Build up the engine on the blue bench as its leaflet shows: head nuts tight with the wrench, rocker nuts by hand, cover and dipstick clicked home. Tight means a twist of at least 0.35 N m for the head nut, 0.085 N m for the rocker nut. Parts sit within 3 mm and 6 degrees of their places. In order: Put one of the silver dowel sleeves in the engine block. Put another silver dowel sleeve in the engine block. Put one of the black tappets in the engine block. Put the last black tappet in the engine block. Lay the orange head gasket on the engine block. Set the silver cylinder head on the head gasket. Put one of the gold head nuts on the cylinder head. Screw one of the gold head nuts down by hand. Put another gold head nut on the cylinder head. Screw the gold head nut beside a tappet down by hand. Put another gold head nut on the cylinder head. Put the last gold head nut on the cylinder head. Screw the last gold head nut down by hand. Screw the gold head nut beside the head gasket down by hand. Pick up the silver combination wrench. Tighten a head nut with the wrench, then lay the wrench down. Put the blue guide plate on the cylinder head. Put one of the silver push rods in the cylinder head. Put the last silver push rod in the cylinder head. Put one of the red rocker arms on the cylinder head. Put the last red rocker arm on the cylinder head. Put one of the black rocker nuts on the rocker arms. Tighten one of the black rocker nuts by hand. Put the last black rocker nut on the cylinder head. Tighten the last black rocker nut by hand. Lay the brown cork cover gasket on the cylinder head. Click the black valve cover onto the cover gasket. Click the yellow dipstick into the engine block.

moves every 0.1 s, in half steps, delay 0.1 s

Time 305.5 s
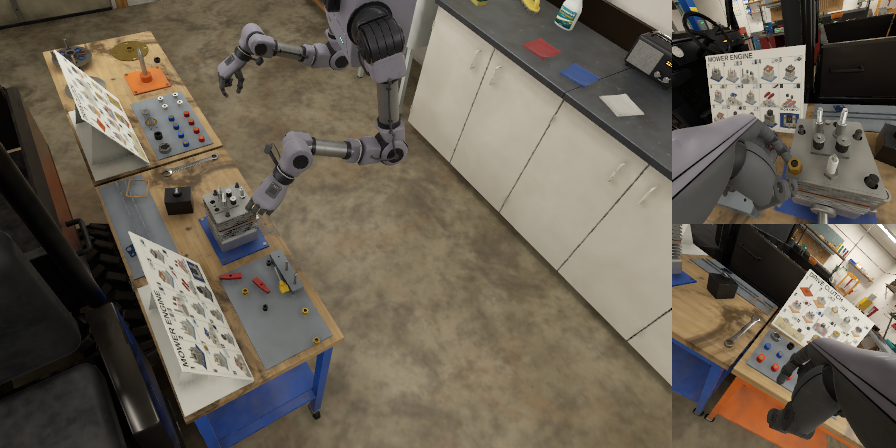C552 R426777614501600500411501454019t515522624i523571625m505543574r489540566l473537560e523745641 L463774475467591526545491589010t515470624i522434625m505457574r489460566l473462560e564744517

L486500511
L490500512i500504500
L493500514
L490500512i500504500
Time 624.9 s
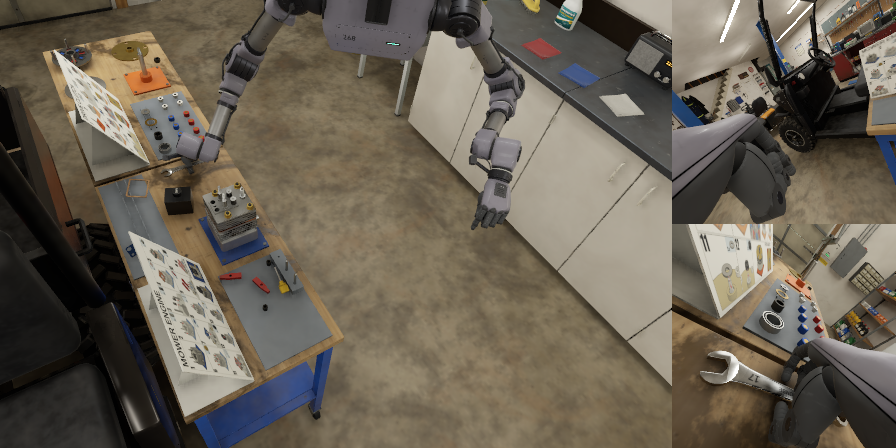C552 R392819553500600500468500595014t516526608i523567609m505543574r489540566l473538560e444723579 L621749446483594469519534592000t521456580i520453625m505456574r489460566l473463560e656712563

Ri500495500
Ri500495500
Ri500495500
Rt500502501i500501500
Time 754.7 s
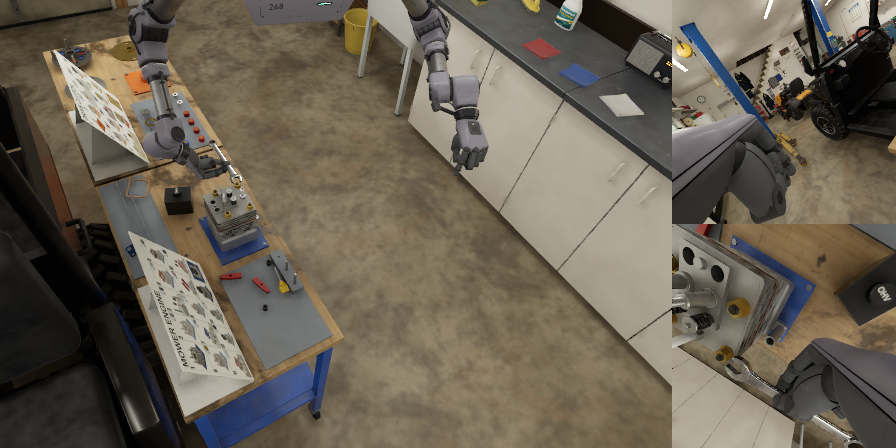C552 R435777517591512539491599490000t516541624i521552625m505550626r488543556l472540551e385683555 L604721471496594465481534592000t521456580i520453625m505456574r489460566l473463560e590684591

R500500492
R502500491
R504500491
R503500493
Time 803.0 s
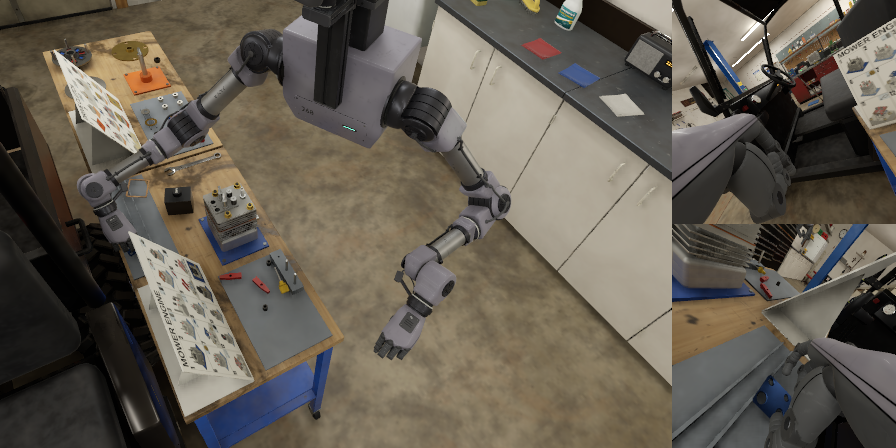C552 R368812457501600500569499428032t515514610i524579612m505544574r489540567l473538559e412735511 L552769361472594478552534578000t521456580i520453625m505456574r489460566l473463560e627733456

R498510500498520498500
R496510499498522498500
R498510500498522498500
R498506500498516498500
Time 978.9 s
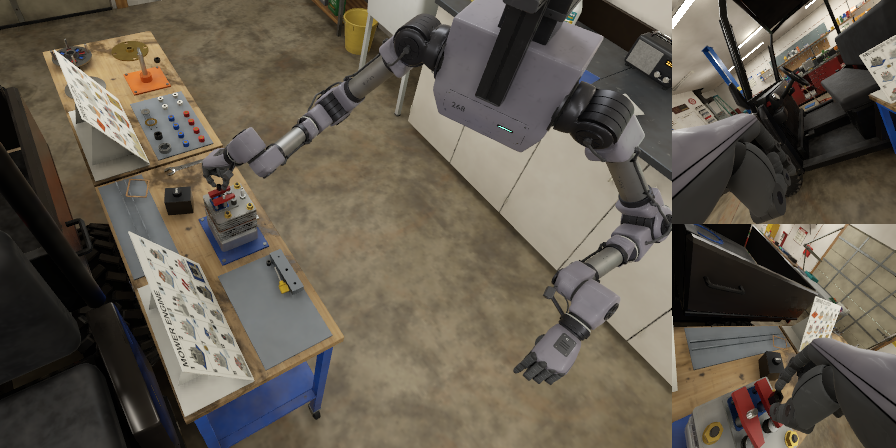C552 R436761481500600501410500543008t515529624i522561625m505544569r489541560l473538555e518719528 L627746343470594482561534572000t521456580i520453625m505456574r489460566l473463560e714710427

Rt500499500m500500504r500499504
R500500500500498500500i500501500m500500504r500499503l500499503
R502502500500482500500r500500502
R502504500500462498500m500500502r500500502
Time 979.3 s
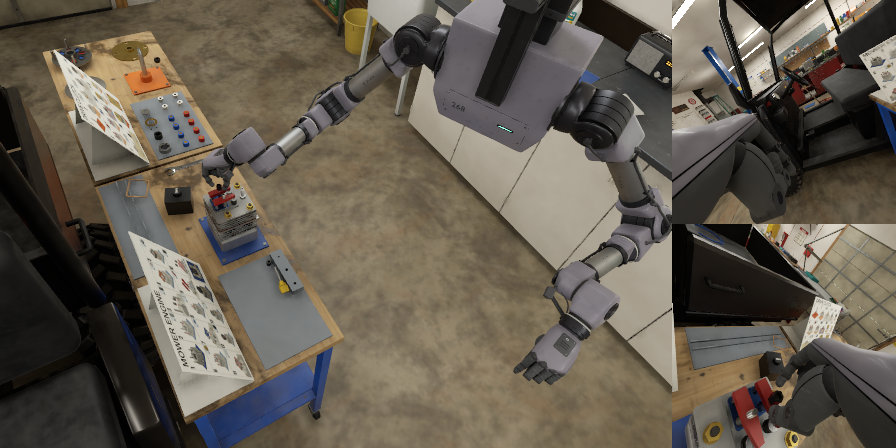C552 R436761481500600501409500542013t515527624i522566626m505544573r489540565l473537558e518719528 L627746343470594482561534572000t521456580i520453625m505456574r489460566l473463560e714710427

R502504500500442498500r500500501
R498500500500426500500
R498498500498418500500
R498498500498416498500
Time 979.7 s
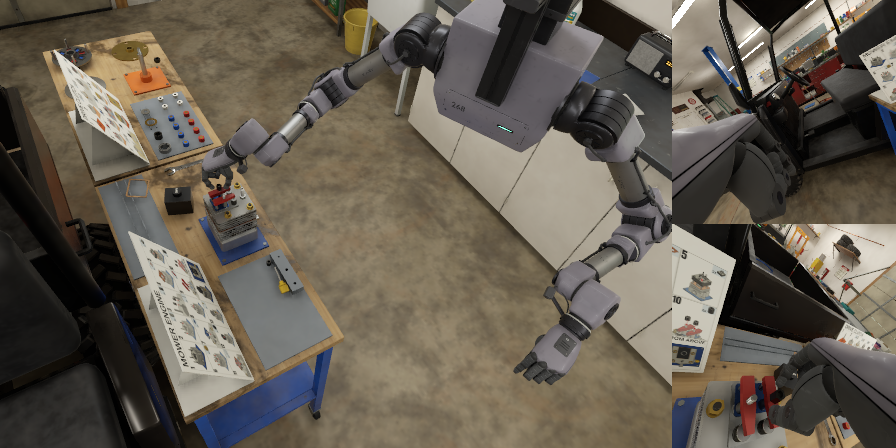C552 R436761481500600502400500499013t515527624i522566626m505544574r489540566l473537559e517713540 L627746343470594482561534572000t521456580i520453625m505456574r489460566l473463560e714710427

R498498498498416498500
R497498497498416498500
R498498498498414498500
R498498498498416498500
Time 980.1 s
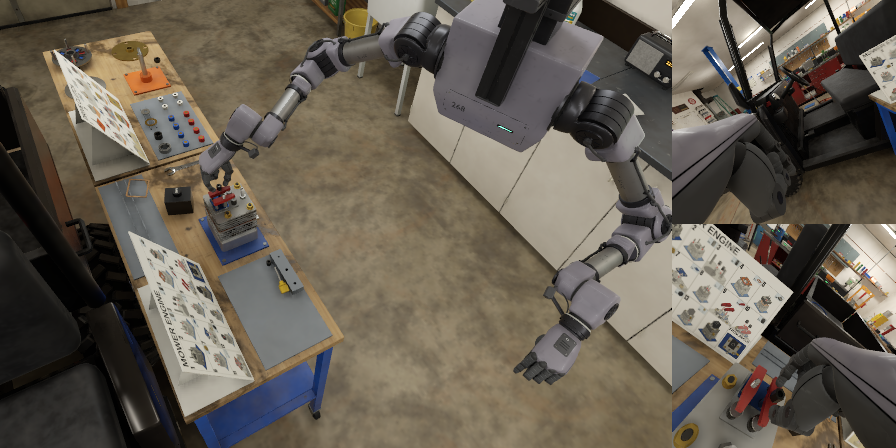C552 R436761481500600502418501443013t515527624i522566626m505544574r489540566l473537559e509696554 L627746343470594482561534572000t521456580i520453625m505456574r489460566l473463560e714710427

R496498499498420498500
R496498499498426498500
R498498498498426500500
R500498498500424500500
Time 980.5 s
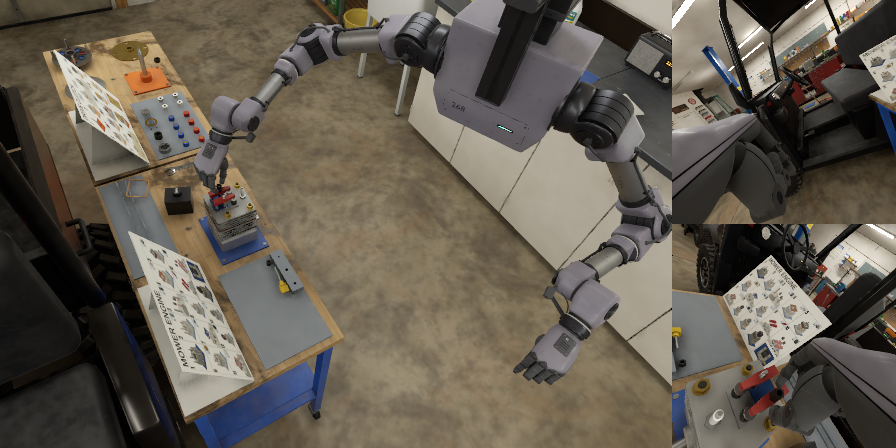C552 R436761481500600501460501408013t515527624i522566626m505544574r489540566l473537559e502686554 L627746343470594482561534572000t521456580i520453625m505456574r489460566l473463560e714710427

R501498496500430498500
R501498496497444497500
R502498498498464498500t500504500i500497500
R500498500500484498500t500505500i499495500
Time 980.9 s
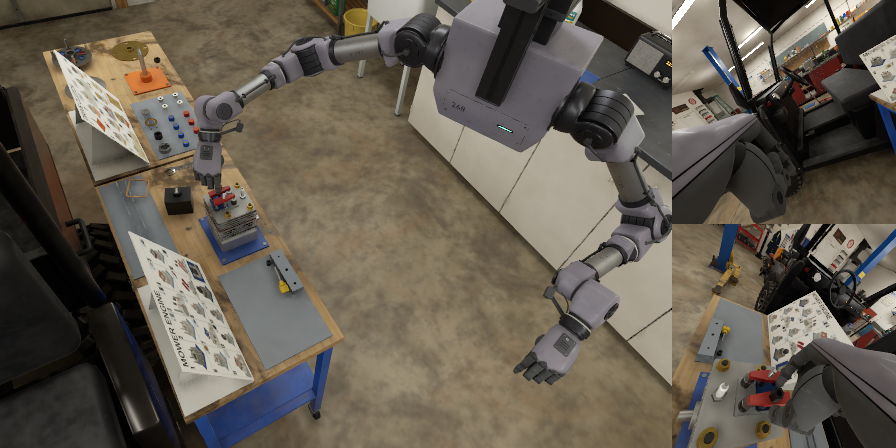C552 R436761480500600500504500400013t515527624i522566626m505544574r489540566l473537559e499690546 L627746343470594482561534572000t521456580i520453625m505456574r489460566l473463560e714710427

Rt500505500
R500500500t500501500i500499500
Rt501505499i500495499m500500499r500500499
Rt500501500i500498500m500499500r500500501
Rt500501500m500499500r500500501
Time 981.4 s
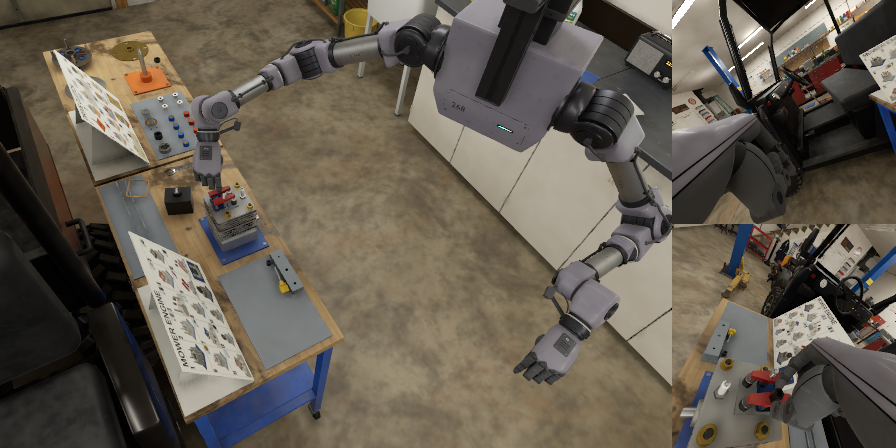C552 R436761480501600500508500400005t515532624i522561626m505544574r489540566l473537559e498691543 L627746343470594482561534572000t521456580i520453625m505456574r489460566l473463560e714710427

Rt500504499i499495498m500500499r500500499l500500499
Rm500500497r500500497l500500497
hold
R500500500500508502500m500500497r500500497
R498500502500520502500m500500497r500500497l500501498
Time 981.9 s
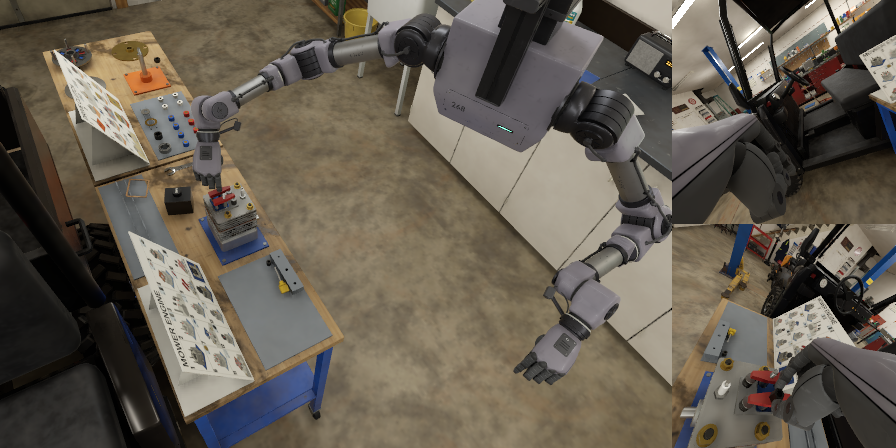C552 R436761480501600500507500400002t515534624i522559625m505543571r489540564l473537556e498691543 L627746343470594482561534572000t521456580i520453625m505456574r489460566l473463560e714710427

R498500502500536500500m500500497
R498500502500548500500t501504499i500494499m500500497r500501498
R500500502500556500500t501505499i499493498r500501498l500501499
R500500502500558500500t501506499i499492498m500501498r500501498l500501498
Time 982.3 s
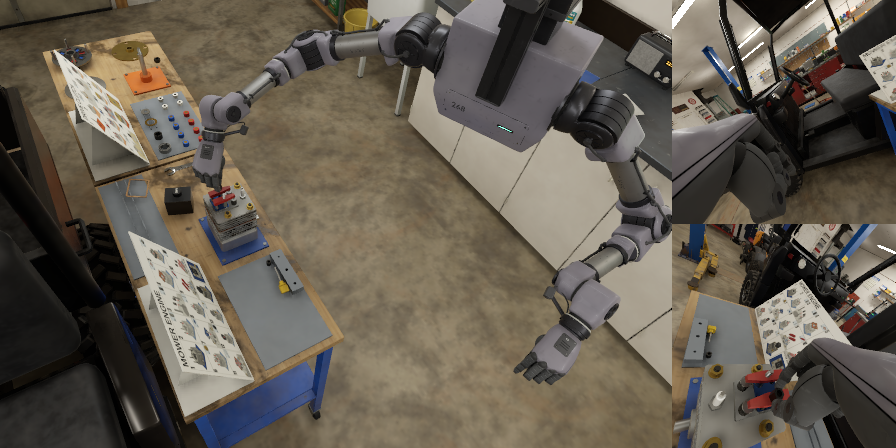C552 R436761480500600501480501402001t515535624i522560625m505543568r489541560l473538555e499688549 L627746343470594482561534572000t521456580i520453625m505456574r489460566l473463560e714710427

R500502502500558500500t501506498i499491497m500500497r500501497
R500502502500558502500m500500497l500501498
R502500502500558502500i499493497m500501498r500501498l500501498
R502502502500558502500t501505499i499494498
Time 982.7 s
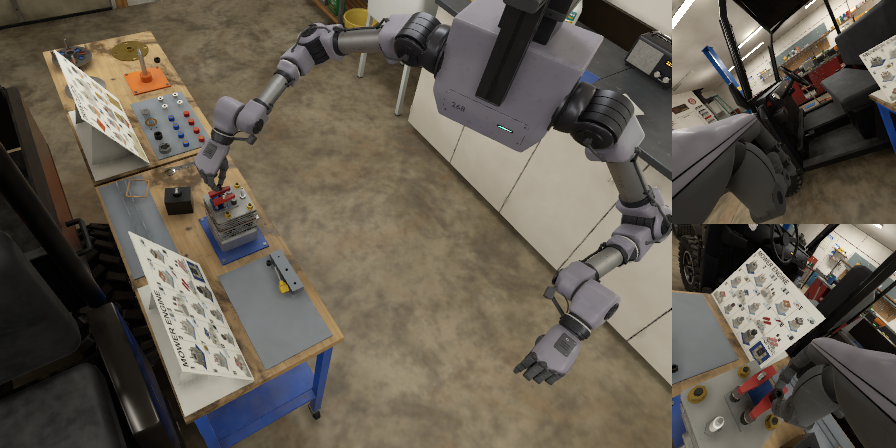C552 R436761481501600501442501418001t515535624i521559625m505544564r488542557l472540552e503686555 L627746343470594482561534572000t521456580i520453625m505456574r489460566l473463560e714710427

R500502500498560500500
R500500500498560500500t502507498i499491497
R502500502500558502500m500500499
R502502502500558502500i499493498r500501499
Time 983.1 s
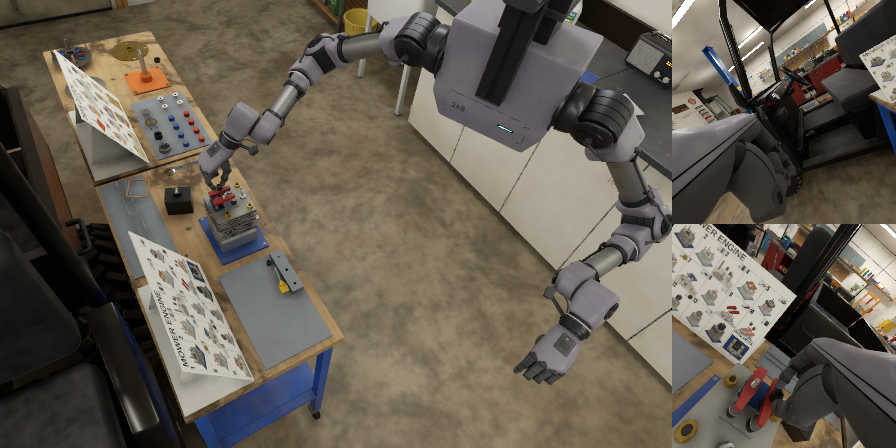C552 R436761481501600500414501449002t514534624i521558625m505545564r488542557l472540551e508693555 L627746343470594482561534572000t521456580i520453625m505456574r489460566l473463560e714710427

R502502500500558500500t502507498
R502502500502558500500t502506498i499494498
R502502500502558500500t502506499m500500501r500500501
R502502500502558500500t502505499i500495498r500499501l500500501
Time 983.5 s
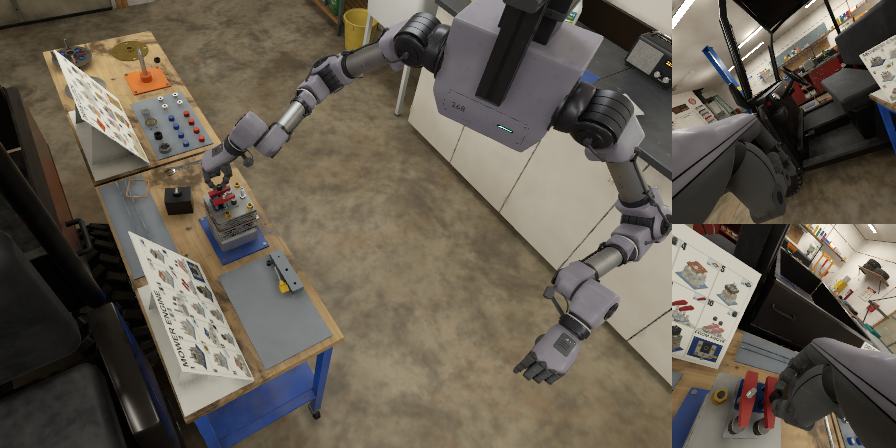C552 R436761481500600500401500488002t514534624i521558625m505545563r488543556l472540551e514706548 L627746343470594482561534572000t521456580i520453625m505456574r489460566l473463560e714710427

R502502500502560500500m500500502r500499502
R504502499502558500500t502505499i500496499l500499502
R502502500502550500500m500499502r500499502
R502502500500538500500
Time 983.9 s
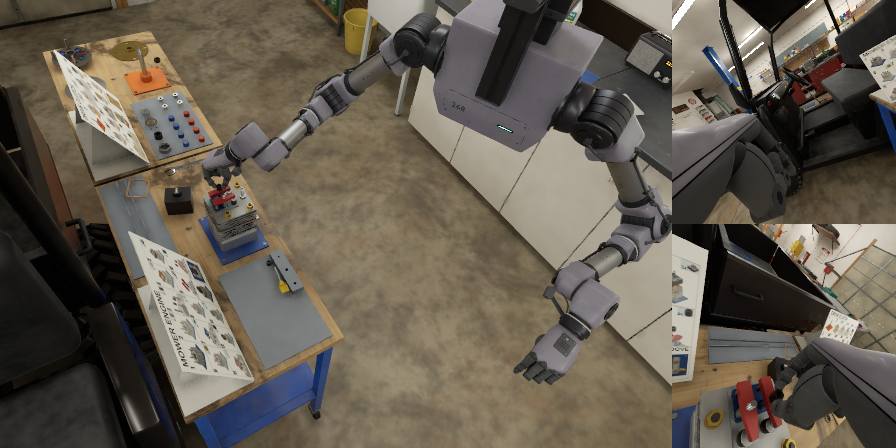C552 R437761481500600500404500529002t515534624i521559625m505545565r488542558l472539553e518716535 L627746343470594481561534572000t521456580i520453625m505456574r489460566l473463560e714710427

R502502500500524500500
Rt502503499i500497499m500500501r500500501l500500501
Rt502502499i500498499m500500502
R500502500m500500503r500500502l500499502
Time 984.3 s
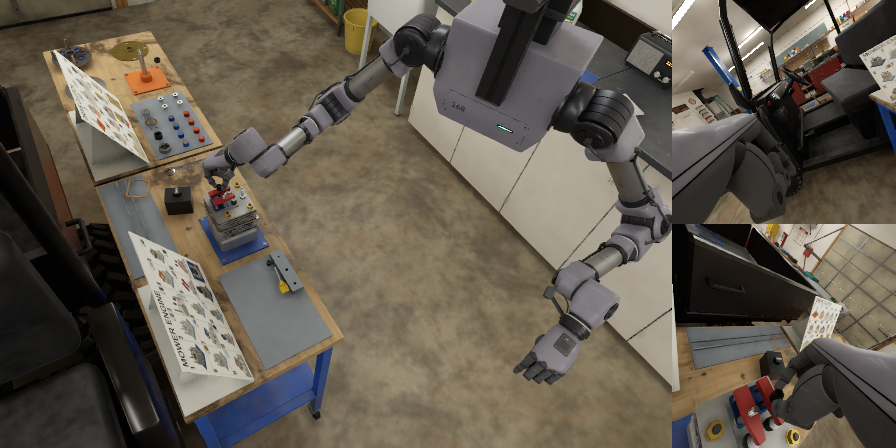C552 R437761481500600500410500543002t515534624i521559625m505544566r488541559l473539554e518719529 L627746343470594482561534572000t521456580i520453625m505456574r489460566l473463560e714710427

Rr500499502l500499502
Rt501504499i499496499
Rt501503499i500497499
Rt500501500i500499500r500501499l500500499
Rt500499500i500501500m500500499
hold
Rt500499500i500501500
Rt500498500i500501500
Rt500497500i500503500
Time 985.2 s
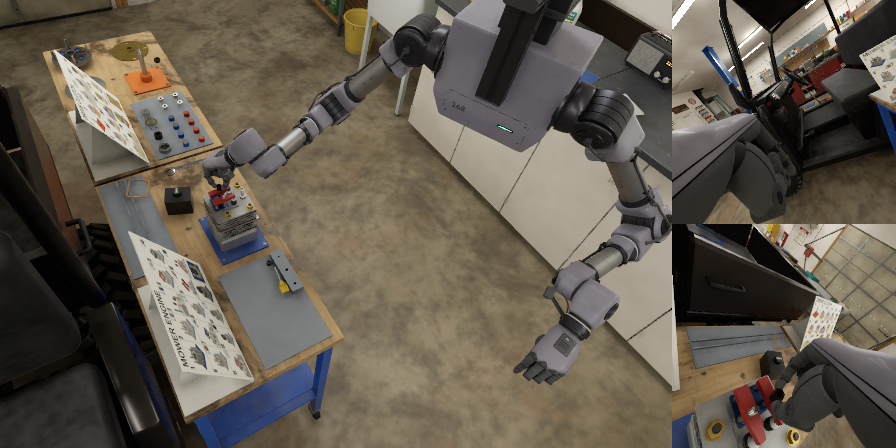C552 R437761481500600500410500543005t515532624i522561625m505544568r488542560l473538555e518719528 L627746343470594482561534572000t521456580i520453625m505456574r489460566l473463560e714710427

Rt500497500i500504500
Rt500497500m500500503r500499502l500500502
Ri500502500m500500504r500499504l500500503
R500500500500498500500t500498500i500501500m500500504r500499504l500500504
R500500500500482500500i500501500m500500503r500499503
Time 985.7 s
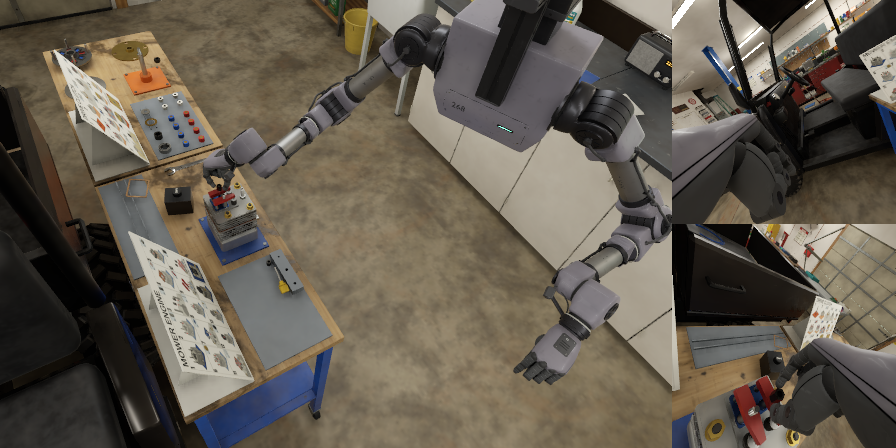C552 R437761481500600500410500543010t515529624i522564625m505544571r489541562l473538556e518719528 L627746343470594482561534572000t521456580i520453625m505456574r489460566l473463560e714710427

R498500500500460500500m500500502r500500502
R497500503500438500500
R496498501500424500500m500500501r500500501l500499501
R498498498500418498500
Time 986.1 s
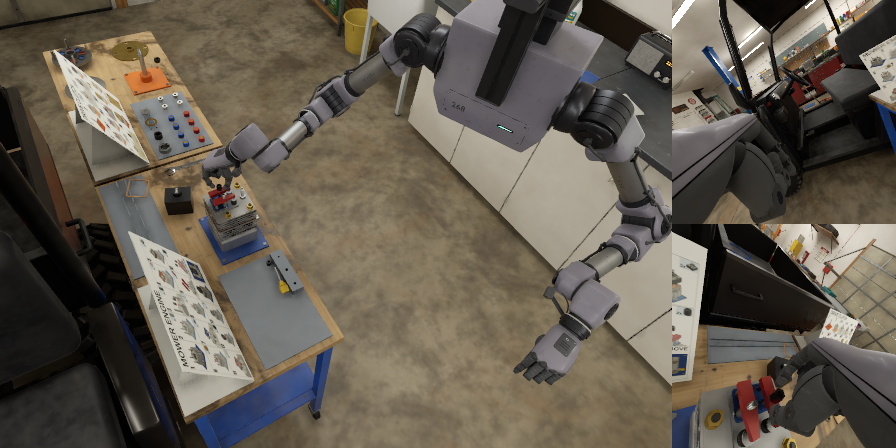C552 R437761481500600501402500519012t515528624i522565625m505544574r489540565l473538559e518715537 L627746343470594482561534572000t521456580i520453625m505456574r489460566l473463560e714710427

R498498498498416498500
R498498498498414498500
R498498498498414498500
R497498497498418498500
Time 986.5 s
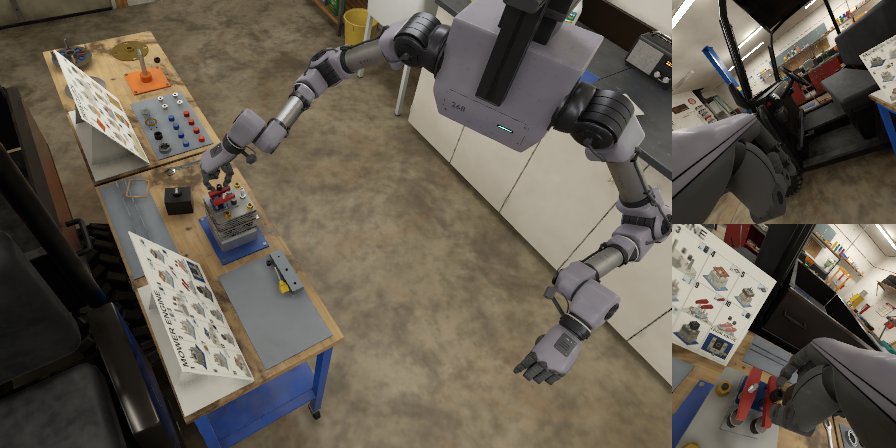C552 R436761481500600502408501461012t515528624i522565625m505544574r489540566l473537560e511700553 L627746343470594482561534572000t521456580i520453625m505456574r489460566l473463560e714710427

R498498498498418498500
R496498501498420500500
R496498499498426500500
R498498498500424498500
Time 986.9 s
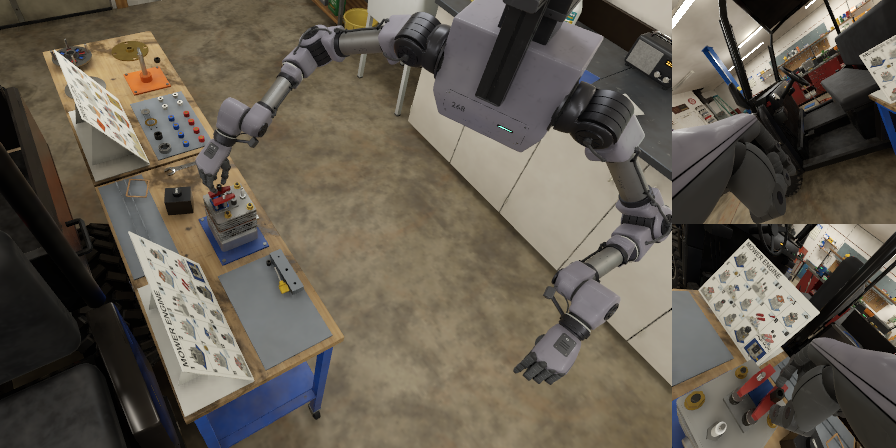C552 R436761481500600502444502417012t515528624i522565625m505544574r489540566l473537560e503687556 L627746343470594482561534572000t521456580i520453625m505456574r489460566l473463560e714710427

R500498498500424498500
R501496496498432498500
R501498496498446498500t500499500
R502500498500466498500t501503500i500497500
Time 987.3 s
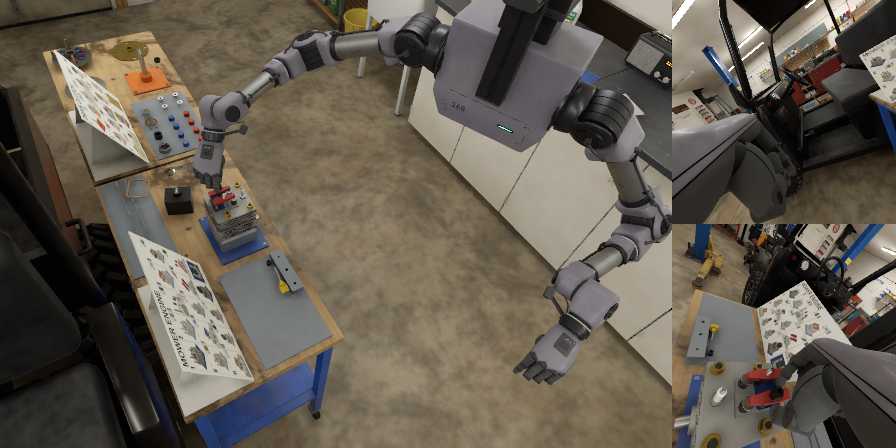C552 R435761481499600501493501400012t515528624i522565625m505544574r489540566l473537560e499689548 L627746343470594482561534572000t521456580i520453625m505456574r489460566l473463560e714710427

Ri500496500
Rt500504500i499496500
Rt500503500i500496500
Rt500503500
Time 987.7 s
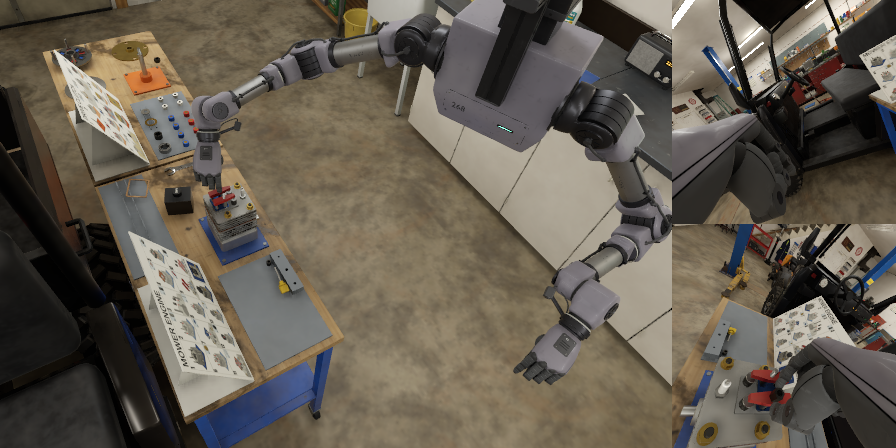C552 R436761480500600501508501400007t515530624i522562625m505544574r489540566l473537560e498691543 L627746343470594482561534572000t521456580i520453625m505456574r489460566l473463560e714710427

Rt500499500i500499499
Rt500502499i499495498m500500499r500500499l500500499
Rt500506498i499491497m500500497r500500497l500500497
Rt501509498i499489497
Ri499490497m500500497r500500497l500500497
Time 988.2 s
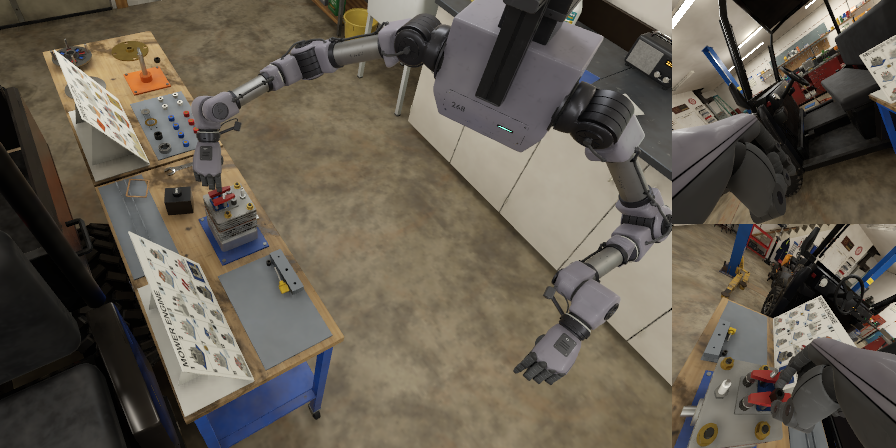C552 R436761480500600501508501400003t515534623i522560625m505544573r489540565l473537559e498692543 L627746343470594482561534572000t521456580i520453625m505456574r489460566l473463560e714710427

Rt501507498m500500497r500500497l500500498
Rt501507498i499490496m500500497l500500498
R498500502500508500500m500500497r500500497l500500498
R498500502500522500500m500500497r500501497l500500498
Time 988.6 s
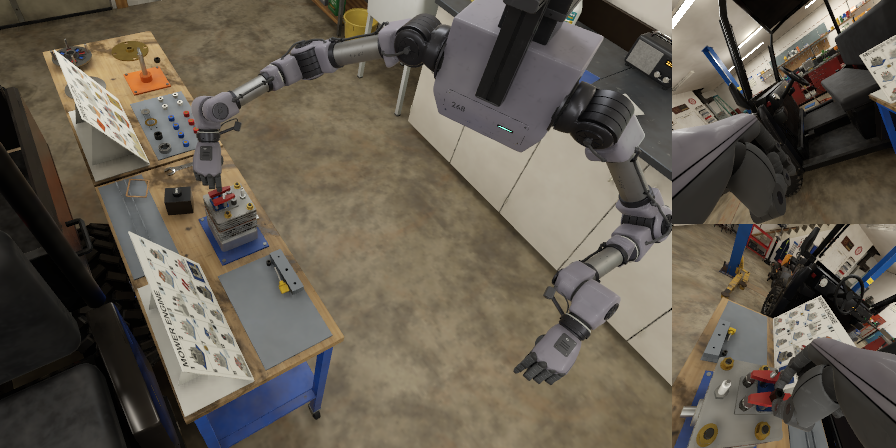C552 R436761480500600501507501400001t515535623i521559625m505544569r489540561l473537556e498691543 L627746343470594482561534572000t521456580i520453625m505456574r489460566l473463560e714710427

R498500502500538500500m500500497l500501498
R498500502500550500500m500500497r500501498l500501498
R498500502500556502500
R500500502500558502500m500501498r500501498l500501498
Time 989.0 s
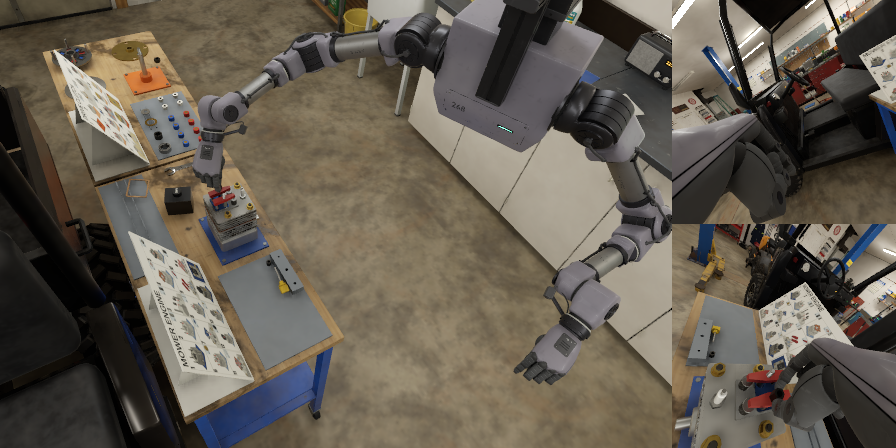C552 R436761480501600501484501401001t515535623i521559625m505544565r488541558l473538553e500688549 L627746343470594482561534572000t521456580i520453625m505456574r489460566l473463560e714710427

R500500502500558500500
R500500502500560500500
R502500502498558502500
R502500502498558502500m500500499r500501500l500501500
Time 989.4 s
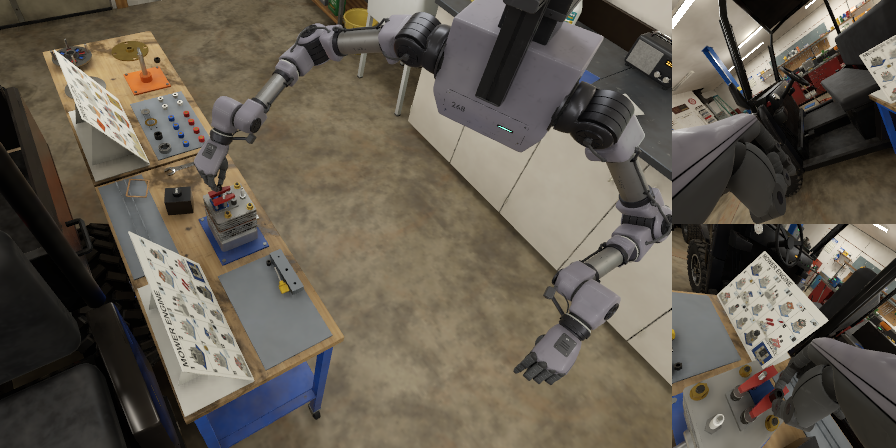C552 R436761481501600501445502416001t515535623i521559625m505545564r488542556l473539551e503686555 L627746343470594482561534572000t521456580i520453625m505456574r489460566l473463560e714710427

R500500502500558502500
R500500500500558502500
R502500500500558502500
R502502502500560500500
